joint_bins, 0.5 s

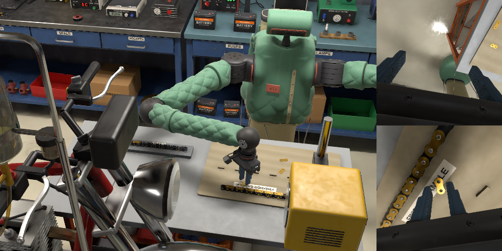R joints 90 42 -79 104 -88 100 -70, 765 -160 38, 0 0 -100, -74 -68 0, 25. L joints 116 65 -83 106 110 -116 46, 647 427 279, 0 0 -100, 0 -100 0, 110. Torso joints 479. Base. Camera 2142 -201 1342, -79 -11 -60, -12 99 -1

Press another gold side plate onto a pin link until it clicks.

126 128 127 130 126 126 130 59 128 128 128 128 128 128 128 255 128 128 128 128
